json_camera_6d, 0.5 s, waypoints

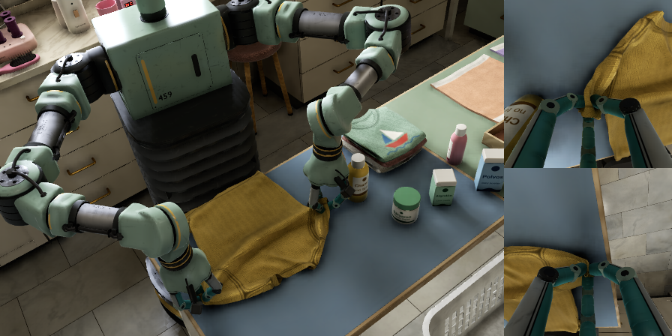R -102 255 980, 20 65 73, -97 2 25, 2, tips 0 -10 144, 8 4 143, -8 4 143. L 161 84 1108, 4 77 63, -62 52 -59, 4, tips 0 11 144, 8 -5 143, -9 -4 143. Base. Camera 1704, -12 -71 -70
{"right": {"position": [-0.102, 0.255, 0.980], "rotation": [-0.151, 0.757, -0.636, -0.968, 0.017, 0.250], "gripper": 0.002, "thumb": [0.000, -0.010, 0.144], "index": [0.008, 0.004, 0.143], "middle": [-0.008, 0.004, 0.143]}, "left": {"position": [0.161, 0.084, 1.108], "rotation": [0.784, 0.366, -0.501, -0.619, 0.518, -0.590], "gripper": 0.004, "thumb": [0.000, 0.011, 0.144], "index": [0.008, -0.005, 0.143], "middle": [-0.009, -0.004, 0.143]}, "base": [0.000, 0.000, 0.000]}

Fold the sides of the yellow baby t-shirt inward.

{"right": {"position": [-0.093, 0.269, 0.965], "rotation": [-0.117, 0.762, -0.637, -0.968, 0.055, 0.243], "gripper": 0.005, "thumb": [0.000, 0.006, 0.135], "index": [-0.011, -0.007, 0.130], "middle": [0.011, -0.007, 0.129]}, "left": {"position": [0.174, 0.099, 1.092], "rotation": [0.706, 0.436, -0.558, -0.708, 0.465, -0.531], "gripper": 0.002, "thumb": [0.000, -0.004, 0.135], "index": [-0.010, 0.006, 0.130], "middle": [0.011, 0.006, 0.130]}, "base": [0.000, 0.000, 0.000]}
